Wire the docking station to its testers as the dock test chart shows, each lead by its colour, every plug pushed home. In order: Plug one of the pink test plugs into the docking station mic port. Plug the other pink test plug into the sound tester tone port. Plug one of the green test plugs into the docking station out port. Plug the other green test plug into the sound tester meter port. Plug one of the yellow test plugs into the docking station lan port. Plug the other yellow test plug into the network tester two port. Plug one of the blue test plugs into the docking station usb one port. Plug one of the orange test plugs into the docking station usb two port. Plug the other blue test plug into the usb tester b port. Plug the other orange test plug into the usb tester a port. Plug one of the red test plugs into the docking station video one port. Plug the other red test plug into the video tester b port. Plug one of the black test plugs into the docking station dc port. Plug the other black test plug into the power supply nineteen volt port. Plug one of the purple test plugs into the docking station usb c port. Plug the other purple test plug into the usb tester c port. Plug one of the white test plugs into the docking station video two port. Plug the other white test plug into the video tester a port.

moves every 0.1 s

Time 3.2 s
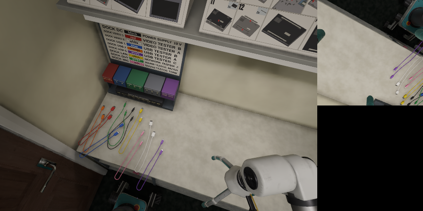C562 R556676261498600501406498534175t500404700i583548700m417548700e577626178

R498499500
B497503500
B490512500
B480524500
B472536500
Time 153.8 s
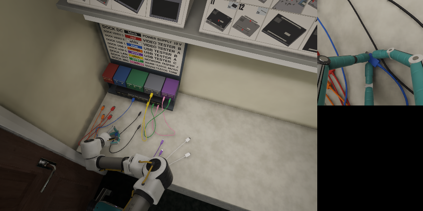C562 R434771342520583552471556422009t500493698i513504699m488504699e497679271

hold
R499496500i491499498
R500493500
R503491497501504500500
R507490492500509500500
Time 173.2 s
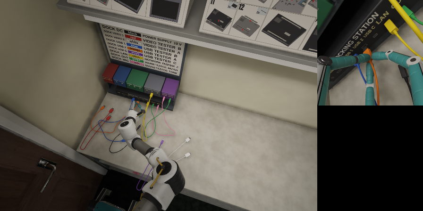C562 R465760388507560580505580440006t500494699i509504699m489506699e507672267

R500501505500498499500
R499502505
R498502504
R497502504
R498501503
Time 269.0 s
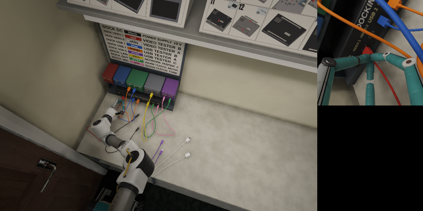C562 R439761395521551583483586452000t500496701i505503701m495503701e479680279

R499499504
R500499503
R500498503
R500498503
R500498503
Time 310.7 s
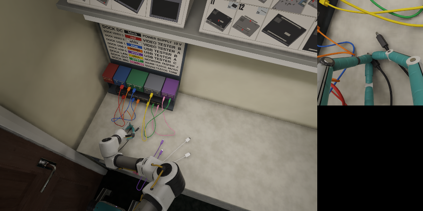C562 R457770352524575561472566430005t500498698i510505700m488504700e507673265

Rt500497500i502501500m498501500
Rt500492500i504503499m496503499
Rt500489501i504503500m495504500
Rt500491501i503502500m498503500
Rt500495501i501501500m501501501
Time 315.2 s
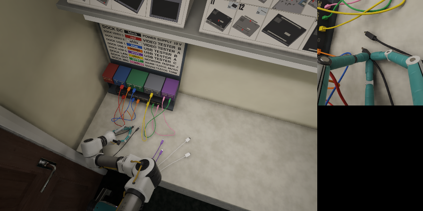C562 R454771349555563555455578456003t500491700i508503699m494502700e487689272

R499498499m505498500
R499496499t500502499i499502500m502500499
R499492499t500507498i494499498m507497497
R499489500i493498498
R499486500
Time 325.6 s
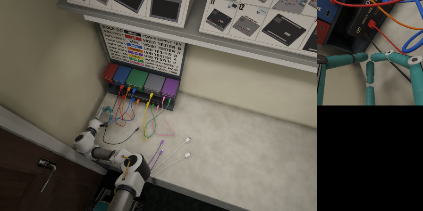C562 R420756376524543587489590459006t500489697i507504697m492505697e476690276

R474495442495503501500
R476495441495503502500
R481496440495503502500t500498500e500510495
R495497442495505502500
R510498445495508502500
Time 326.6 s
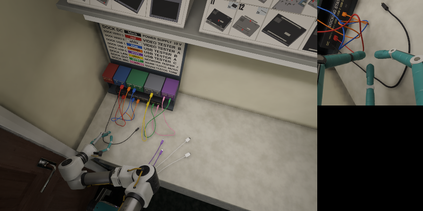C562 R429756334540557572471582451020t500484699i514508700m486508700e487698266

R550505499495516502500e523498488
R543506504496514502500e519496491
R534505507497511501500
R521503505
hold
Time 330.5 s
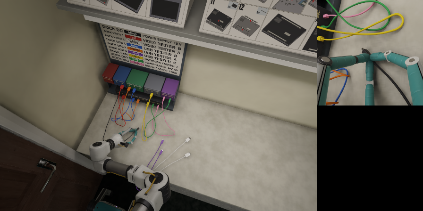C562 R463771346553563557457578454000t500493699i506503699m494502699e497698260

R499488500
R498485499
R498484500
R498488500
hold
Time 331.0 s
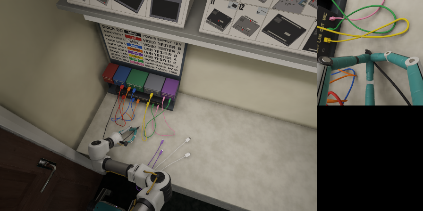C562 R463766346553563557457578454000t500495699i506503699m495503699e499696261

Rt500503501i501501501m499501501
hold
Rt500504500
Ri499499499m502498499
Rt500505498i493495497m507495497
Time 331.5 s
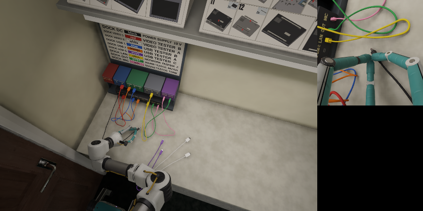C562 R463765346553563557457578454001t500496700i507505700m493505700e499695261

R497498498501499500500t500506498m508494497
R490494489501496499500
R481489479502493498500m507495497e507497497
R469483468503489497500e507497497
R462479464504486497500
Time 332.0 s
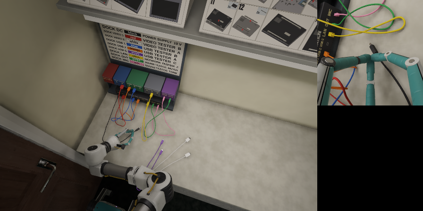C562 R457762341549561562462580453000t500497700i506504699m495504700e500695260

R453474473505486497500
R448470486505487497500
R444468504504488498500
R444469515504489498500
R445470521504489498500e470487525
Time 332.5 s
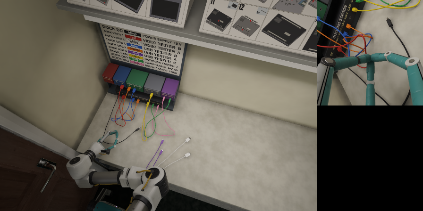C562 R435750337538554575475584452000t500497700i506504699m495504700e493694266

R446470522504489498500
R451470527504489498500
R457471533504489498500
R469474543504491498500
R481478552503494499500
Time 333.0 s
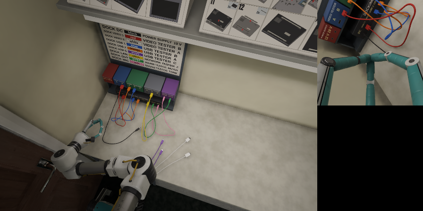C562 R414737352527549583485587454000t500497700i506504699m495504700e481687275

R495485559503497499500
R505490563
R513494565503498500500e496484508
R518495565
R518496559502498500500
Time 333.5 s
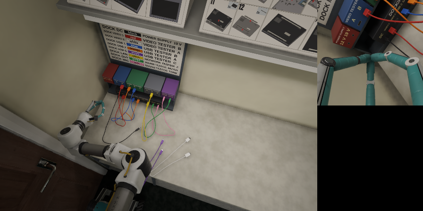C562 R416733379525545586487589457000t500497700i506504699m495504700e477680280

R516496551502499500500
R512499541
R509502533
R506503525
R504503518
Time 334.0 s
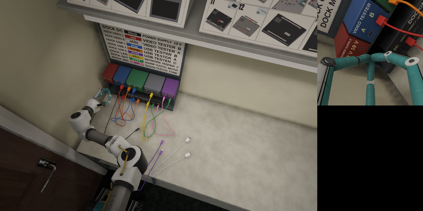C562 R422732397525544586488590458000t500497700i506504699m495504700e473678282

hold
R500500503
hold
hold
R497496486500502500500t500504498i495496498m505496497
R494493471499505501500t500497499i501499499m500499498
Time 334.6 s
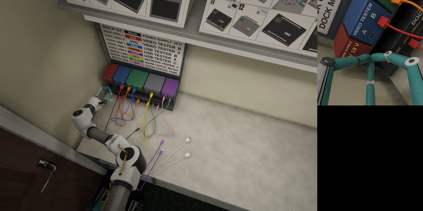C562 R423733400525544586487590458000t500496700i506504699m495504700e472678282

R489490454497508501500t500490500i506503500m493503500e504499499
R487489444496510502500t500488500i508504500m491504500e502500499
R486488439496511502500e499503499
R489490437496512502500e498508498
R496496437496513502500e499512496
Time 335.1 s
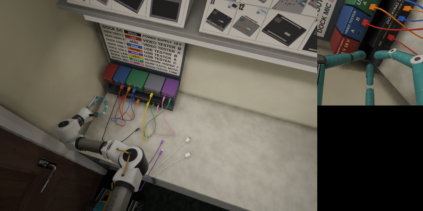C562 R419729379533548581479588456019t500484699i513508699m486508699e474679281

R504503438496513502500
R513511441496513502500
R520517444496513502500
R527522447495513502500
R530526450495513501500
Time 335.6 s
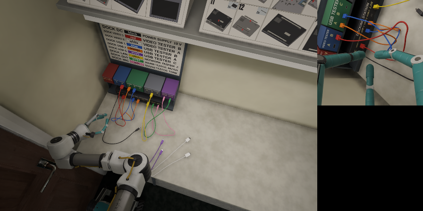C562 R426734350546555570467583456020t500483699i514508699m486508699e478688276

R534530456496512501500
R536534464496512502500
R536538477496512502500
R534540489496512502500
R529537499497510501500
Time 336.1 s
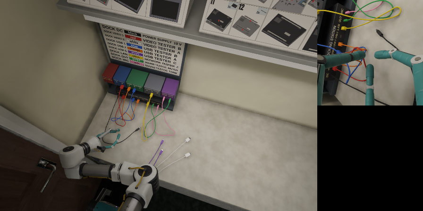C562 R442750335555561557457580458020t500483699i514508699m486508699e486698267

R522531504497507501500
R513519505498504501500
hold
hold
hold
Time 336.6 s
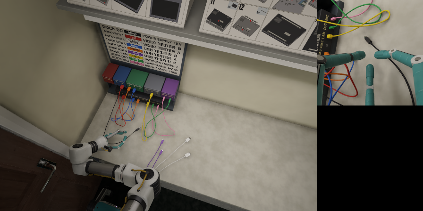C562 R448759336558563551453578459020t500483699i514508699m486508699e487700264

R507505505500501500500
R516511512
R524517518
R526518519501501500500
R523516517501502500500e508496499
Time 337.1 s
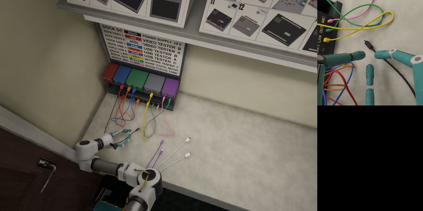C562 R455764341559563551452578459020t500483699i514508699m486508699e490700263

R518513513
R513511510
R510510507
R506509505
R504507503
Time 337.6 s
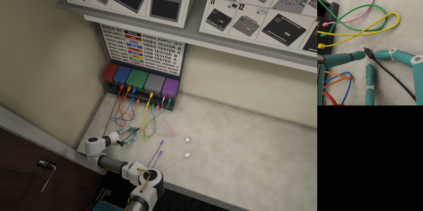C562 R462770346560562550451578461020t500483699i514508699m486508699e491700263

hold
R500502500i500501501
Ri500502501m500502501
Ri500503501
Ri501504501m499503501
Rt500503500i498502501m502502501
R500502499t500505500i496500501m504500501
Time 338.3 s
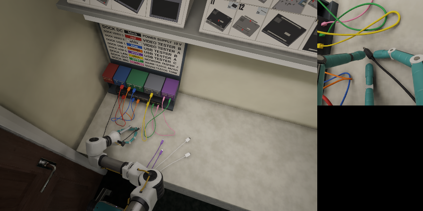C562 R462770346560563550451578461018t500483699i514506699m486506699e491700263

R500503498t500505500
Rt500505500i495499500m505499500
Rt500505500i494499500m505499500
Rt500505500m505500500
Rt500501500i494500500m505500500
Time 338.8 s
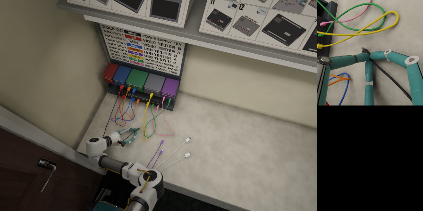C562 R463771346560563550451578461003t500492700i508502700m493502699e491700263

Ri499502500m505499500
Rm505499500
Rm506498500
Rt500504499i495500499m504499499
Rt500507498i491498498m507497497
Ri491498497
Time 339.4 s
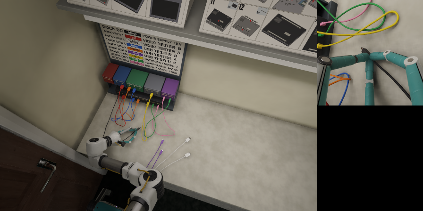C562 R462771346560563550451578461000t500492700i507501700m496501700e491700263

hold
Rm507497497
R500498499
R500495500
R500491500
R499488500
R498486500i492497497
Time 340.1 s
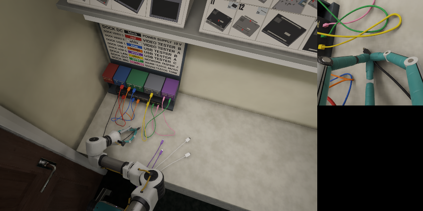C562 R463769346560563550451578460000t500494699i506502700m496502700e492699263

R497485499
R491483494
R486482489
R486486490
hold
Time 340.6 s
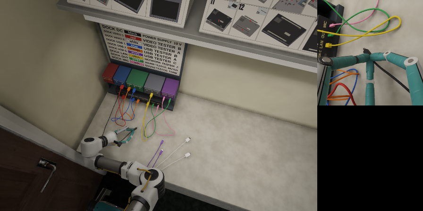C562 R459762344559563550451578460000t500494699i506503699m496502700e492698263

R497498498
R499499499
hold
R497498498500499499500
R490494491500495499500
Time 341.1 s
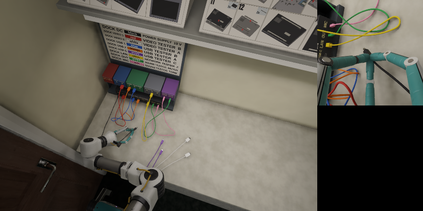C562 R459762343560563550452578460000t500494699i506503699m496502700e492698264

R481489483501489498500
R472483475502483498500
R465479473503480497500
R457475480503481498500
R452473491503482498500e492489512
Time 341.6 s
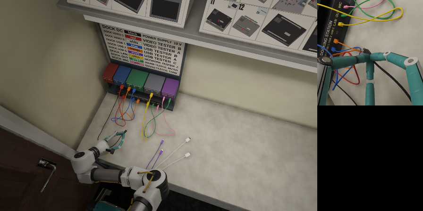C562 R444754335546559566465581452000t500494699i506503699m496502700e495696263

R449470507503484498500e484485519
R449469518503486498500e479483522
R449470524503487498500e477483522
R450471526502487499500
R455473532503486499500
